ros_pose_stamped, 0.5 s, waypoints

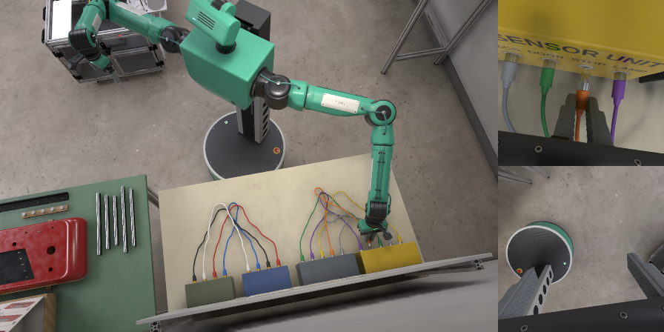R 347 -433 375, 0 0 -100, 0 -100 0, 110. L 301 870 68, 32 29 -90, 67 -74 0, 13. Base. Camera 729 568 1546, -28 -21 -94, -53 84 -3
right_pose: {position: {x: 0.3470, y: -0.4328, z: 0.3752}, orientation: {x: -1.000, y: 0.000, z: 0.000, w: 0.000}}
right_gripper: {position: 0.1100}
left_pose: {position: {x: 0.3013, y: 0.8700, z: 0.0684}, orientation: {x: -0.909, y: -0.351, z: -0.209, w: 0.081}}
left_gripper: {position: 0.0133}
base: {forward: 0.0000, left: 0.0000, turn_left: 0.000}

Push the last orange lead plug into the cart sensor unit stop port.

right_pose: {position: {x: 0.3471, y: -0.4328, z: 0.3751}, orientation: {x: -1.000, y: 0.000, z: 0.001, w: 0.001}}
left_pose: {position: {x: 0.3068, y: 0.8771, z: 0.0688}, orientation: {x: -0.910, y: -0.352, z: -0.207, w: 0.076}}
left_gripper: {position: 0.0003}
base: {forward: 0.0001, left: 0.0001, turn_left: 0.000}
